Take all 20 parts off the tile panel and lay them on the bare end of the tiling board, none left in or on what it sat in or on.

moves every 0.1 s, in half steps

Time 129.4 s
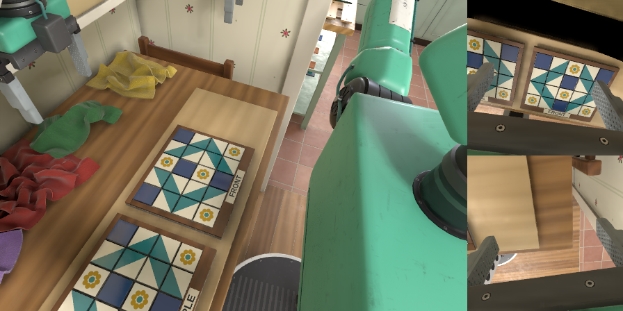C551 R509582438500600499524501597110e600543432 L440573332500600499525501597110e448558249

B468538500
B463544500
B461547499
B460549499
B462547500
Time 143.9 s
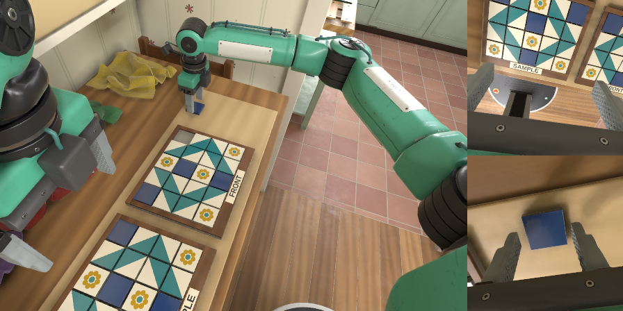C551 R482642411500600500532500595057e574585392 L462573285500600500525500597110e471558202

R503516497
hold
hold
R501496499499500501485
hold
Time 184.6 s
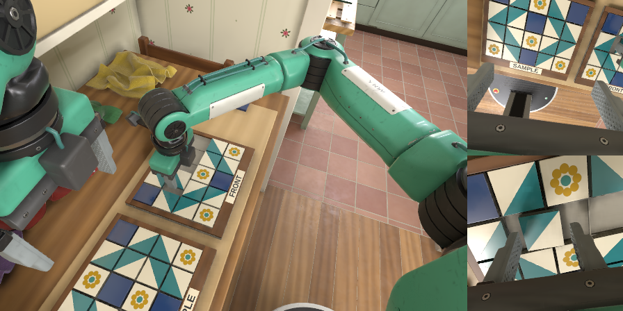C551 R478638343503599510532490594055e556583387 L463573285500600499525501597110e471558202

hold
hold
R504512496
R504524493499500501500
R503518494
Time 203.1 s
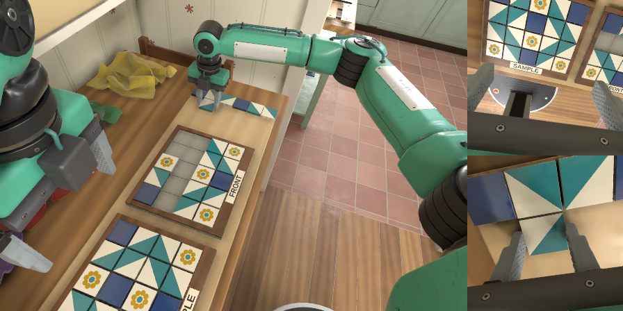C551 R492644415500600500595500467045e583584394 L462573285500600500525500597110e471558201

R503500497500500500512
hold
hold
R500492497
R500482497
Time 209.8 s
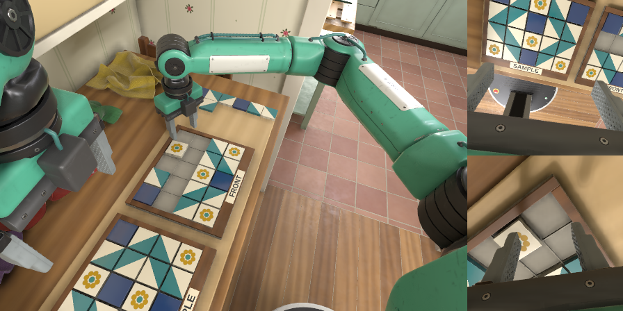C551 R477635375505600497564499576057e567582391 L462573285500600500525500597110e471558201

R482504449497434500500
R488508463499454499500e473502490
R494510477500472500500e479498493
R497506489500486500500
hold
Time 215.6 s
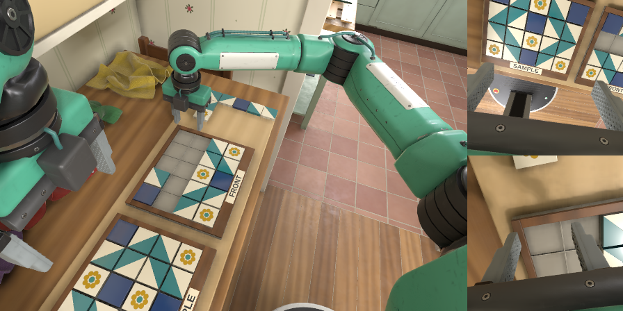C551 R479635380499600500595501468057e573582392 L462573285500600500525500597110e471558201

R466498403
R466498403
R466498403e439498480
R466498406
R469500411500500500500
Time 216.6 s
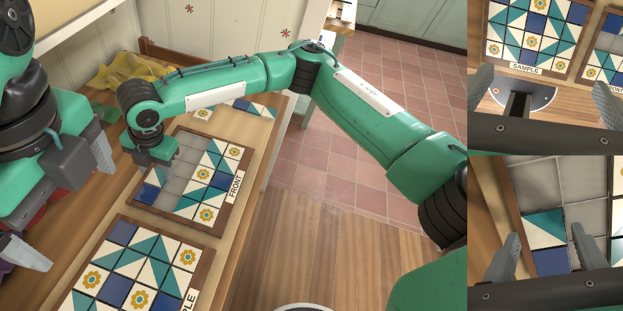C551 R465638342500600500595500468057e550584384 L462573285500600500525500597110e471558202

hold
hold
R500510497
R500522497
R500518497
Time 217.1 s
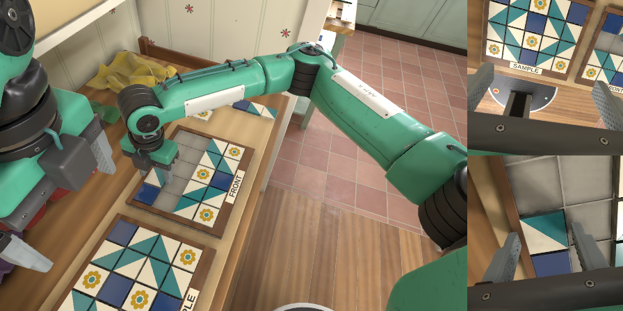C551 R465641342500600500595500468057e549585383 L462573285500600500525500597110e471558201

R501504499
R501500499500500500485
hold
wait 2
R501498499
R501488499500500500495
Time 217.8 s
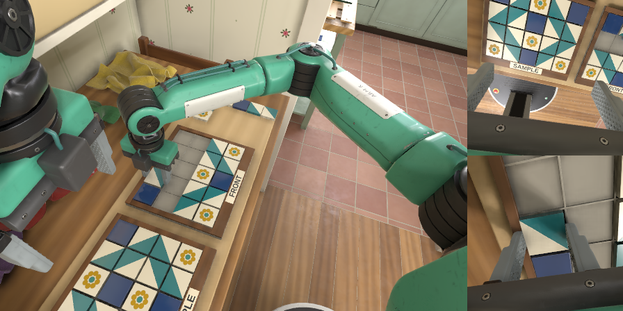C551 R465641342500600500595500468045e549585383 L462573285500600500525500597110e471558201

R503476500e496486499
R504468507
R510470518
R518478539
R525486560
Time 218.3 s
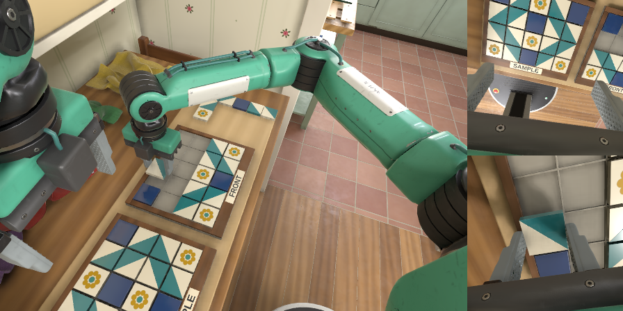C551 R467635347499600500595500468045e553582385 L462573285500600500525500597110e471558202

R532494576
R537498586
R537498589e551494519
R537496589
R537496589
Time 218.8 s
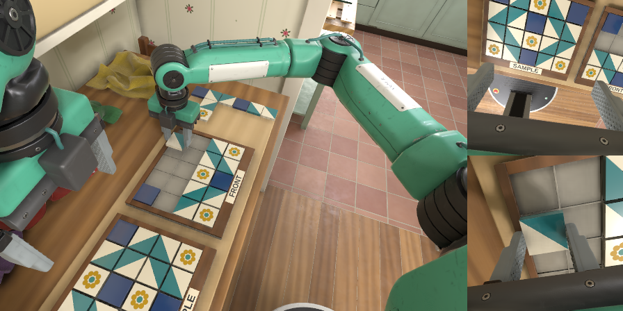C551 R476635370499600500595500468045e568582391 L463573285500600500525500597110e471558201

R538498590
R534502580
R531508569
R522516546
R513522530
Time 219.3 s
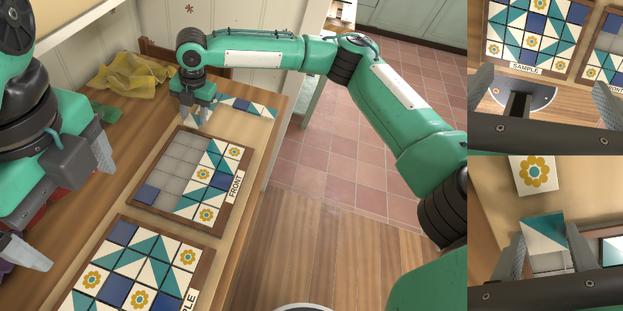C551 R484637390500600499595500468045e578583393 L463573285500600500525500597110e471558201

R506526511
R503526503
R503520500
R503512500
R503504500
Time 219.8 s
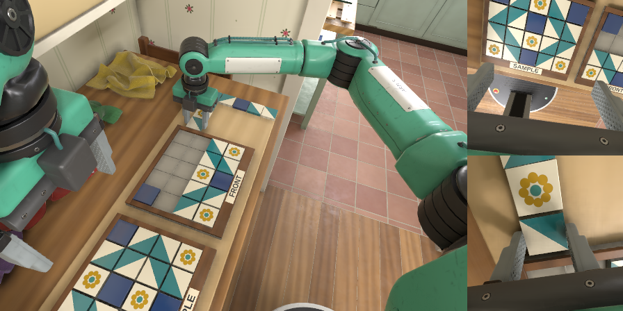C551 R484644393500600500595500468045e579585393 L462573285500600500525500597110e471558201

hold
hold
R501498499500500500514
R501498499500500500512
hold
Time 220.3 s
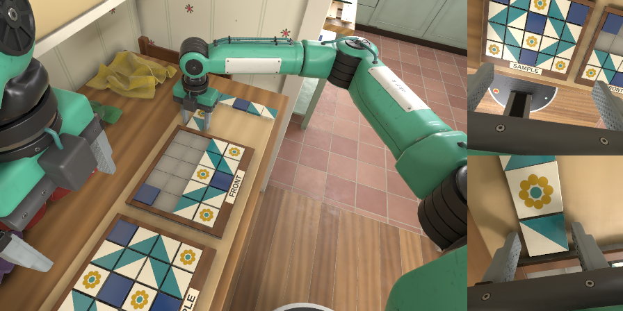C551 R484644393500600500595500468057e579585393 L462573285500600500525501597110e471558201

hold
R501490496
R501478496e494486500
R498464493e493486499
R496456485
R490462465
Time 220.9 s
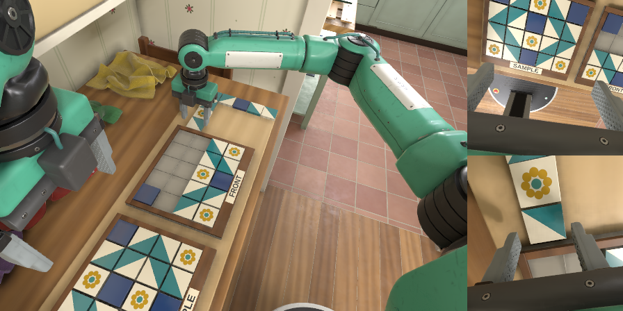C551 R484638391500600500595500468057e578582393 L463573285500600500525500597110e471558201

R481474442
R472486425
R468494410
R466498403e442498485
R465498401e443494484
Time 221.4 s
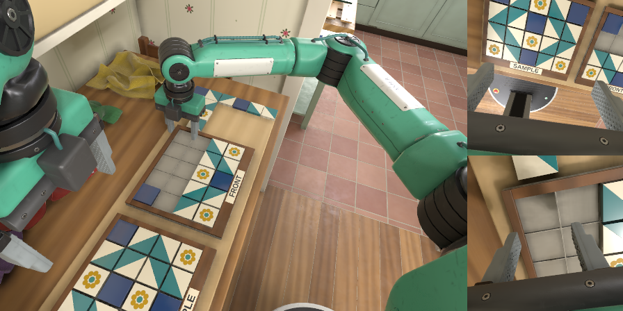C551 R477635374500600500595500468057e568582391 L462573285500600500525500597110e471558201

R465496401
R465498401
R466498400
R466498403
R468500407
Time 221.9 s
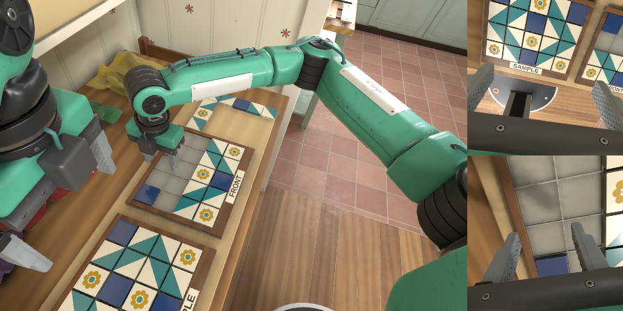C551 R467635346500600500595500467057e552582385 L462573285500600500525500597110e471558202

R471504416e442504468
R478510434e450504471
R487514456e469506481
R494512477500500500500e483508489
Re491504494
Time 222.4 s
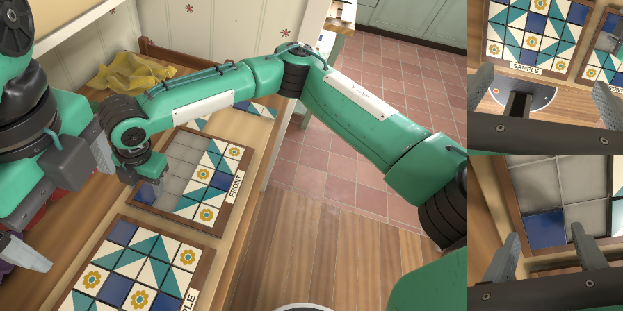C551 R461638331500600500595500468057e542583379 L462573285500600500525500597110e471558202

R500500497
hold
hold
hold
R503510497
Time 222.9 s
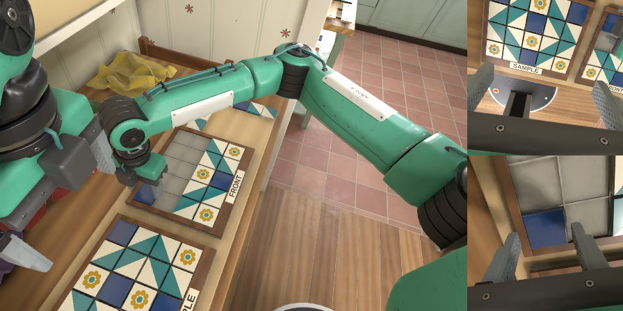C551 R461638331500600500595500468057e541584379 L462573285500600500525500597110e471558202

R501522496
R501520496
hold
R503500497500500500485
hold
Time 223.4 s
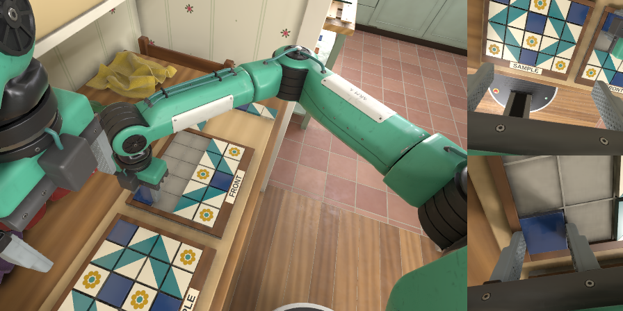C551 R461641330500600500595500467045e541585379 L463573285500600500525500597110e471558202

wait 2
R501498499500500500495
R501488499
R503476500
R507468507
R514470520
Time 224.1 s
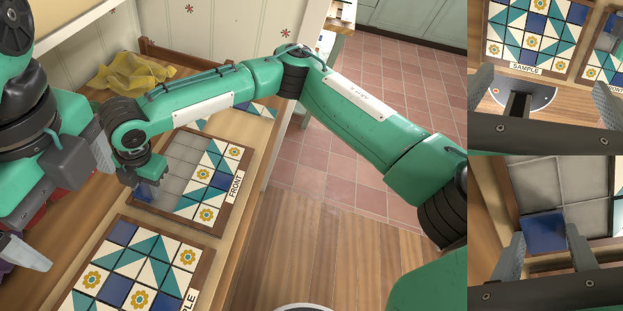C551 R461638331500600500595500467045e542584379 L462573285500600500525500597110e471558202

R526478539
R538488559e548492528
R546494576e563490533
R552496584
R555496587
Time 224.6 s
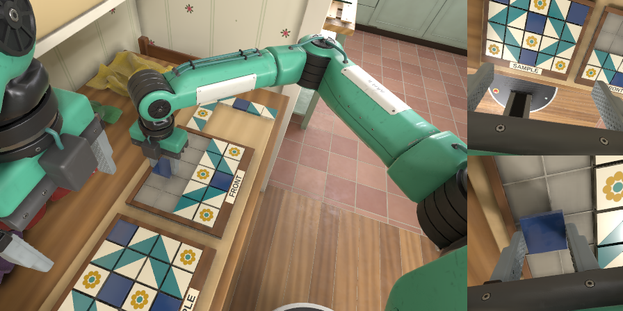C551 R471635348499600500595500468045e557582387 L463573285500600500525500597110e471558202

R555496590
R555498590
R555498587
R554498588
R554496588e564494512
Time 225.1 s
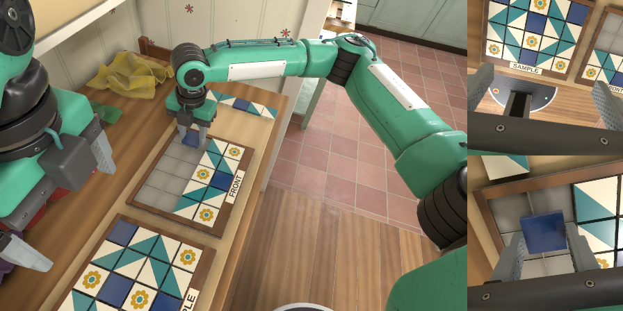C551 R486635373500600499595500468045e578583393 L463573285500600500525500597110e471558201

R555496590e561492509
R555496590e558496506
R555498590e552500504
R554498588e547498504
R549504579
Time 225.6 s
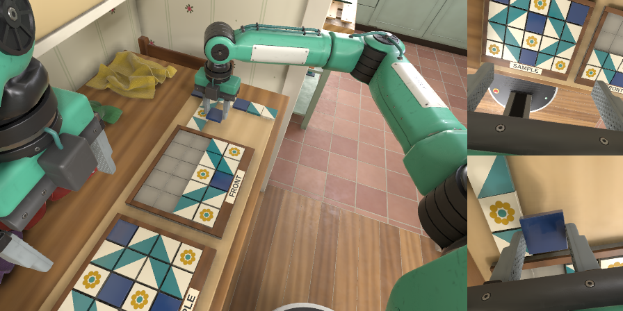C551 R500635397500600499595500468045e594581395 L462573285500600500525500597110e471558201

R542510566
R530516546
R519520529
R510524513
R503524503
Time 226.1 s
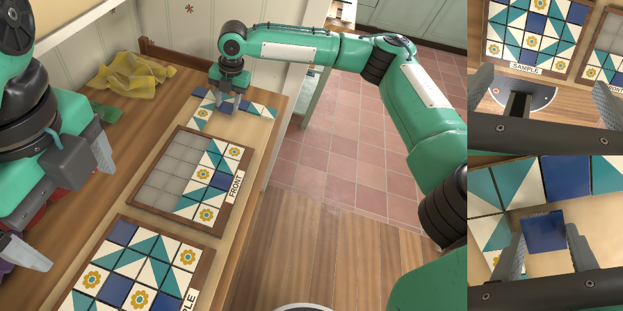C551 R507640409500600500595500468045e600582395 L462573285500600500525500597110e471558201

R503520500
R503514503
hold
R503498500
hold
hold
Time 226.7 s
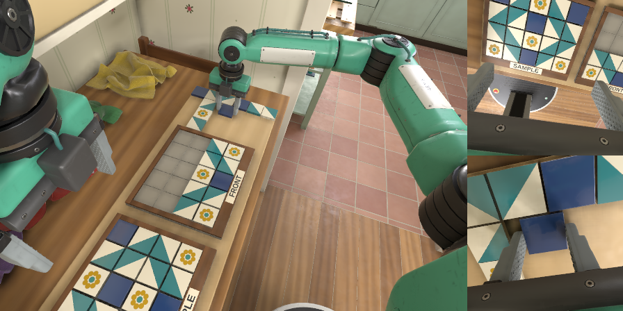C551 R507644410500600500595500468045e600582395 L462573285500600500525500597110e471558201

R501498499500500500514
R501498499500500500512
hold
hold
R501494496
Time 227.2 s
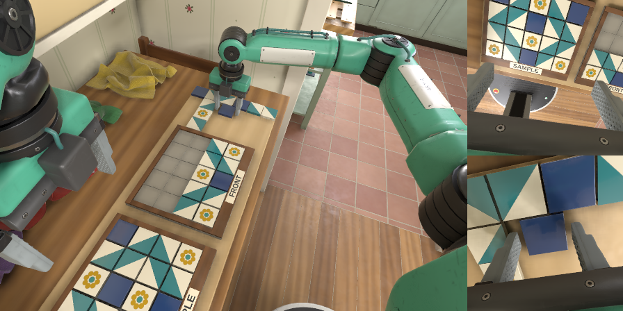C551 R507644410500600500595500467057e600582395 L462573285500600500525500597110e471558201

R501484496
R501470496500500500481
R497460489
R495458476500498497500
R489468453500496494500
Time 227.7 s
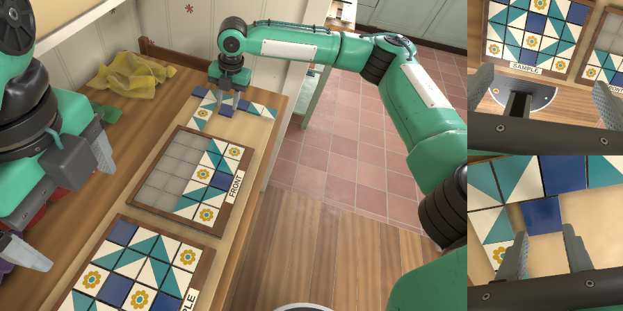C551 R507637408501600500595499468038e599582395 L463573285500600500525500597110e471558201

R485480432500494494500
R480490414498494493500
R478496406497494492500e458498501
R477498400497492492500e453498499
R477498400497492492500e446498498
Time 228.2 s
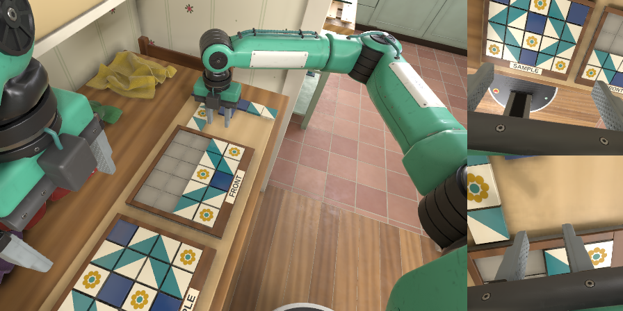C551 R501635383508600499596492475038e591581395 L462573285500600500525501597110e471558201

R477498400497492492500
R477498403497492494500
R480502411497494494500
R483504425498496493500
R489510445499496496500
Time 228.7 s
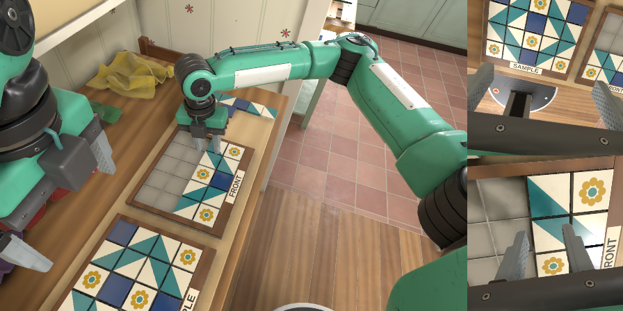C551 R495636361514599498597485480038e577582393 L462573285500600500525500597110e471558201

R494512466499498499500
R498508482499498499500
hold
hold
hold
R500506500
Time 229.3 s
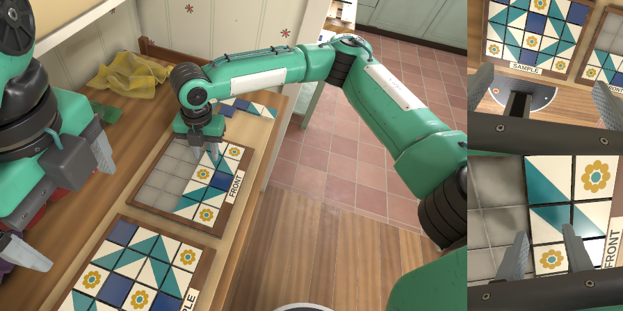C551 R494638358515599497597484482038e574583392 L463573285500600500525500597110e471558201

R500514500
R503516500
R504508499
R510502496
R513498493
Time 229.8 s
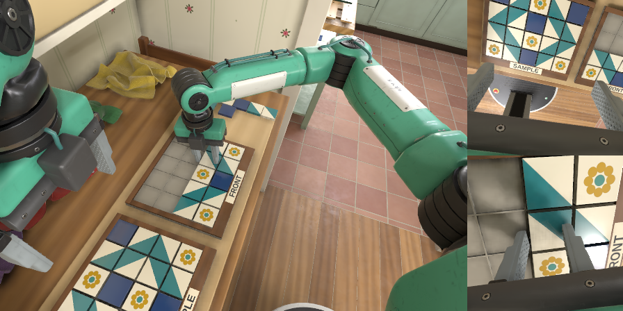C551 R495641358515599497597484482038e574584392 L462573285500600500525500597110e471558201

R511492494
R507488496
R507486493
R506486491
R503492489
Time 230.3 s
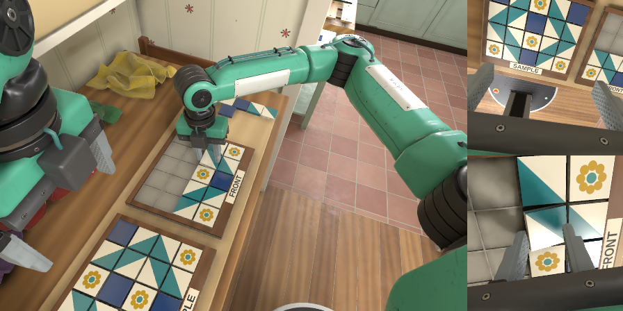C551 R496638357514599497597485481039e575583393 L462573285500600500525500597110e471558201

R501498487
R501506493
R500512497e489498497
R497516500
R494512503
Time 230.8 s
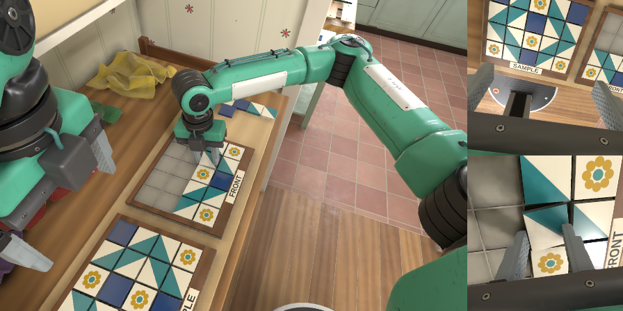C551 R495640356515599497597485482038e574583392 L463573285500600500525500597110e471558201

R489508506
R485502507
R480502509
R480500509
R487492504
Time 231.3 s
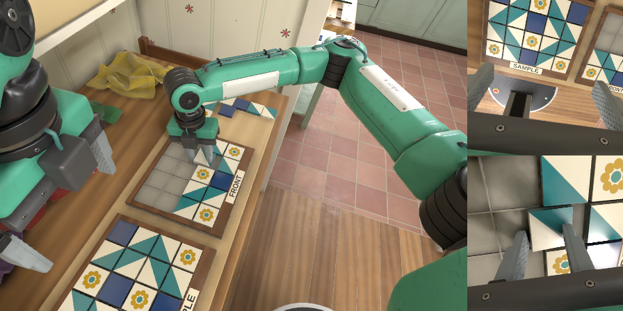C551 R491641358516599497597484482039e570584391 L463573285500600500525500597110e471558201

R496484501501502504516
R504480499504508515500
R511482500507514527500
R514486500509518534500
R514492500509518531500
